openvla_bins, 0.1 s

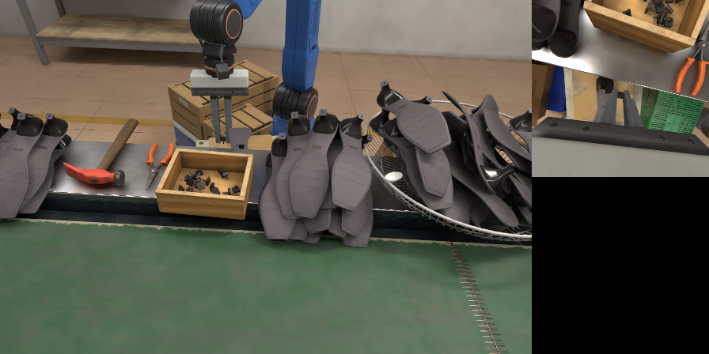R -108 -101 903, -2 83 56, -100 1 -5, 14. Camera 633, 3 -75 -66

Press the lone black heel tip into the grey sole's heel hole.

138 126 130 122 125 125 0
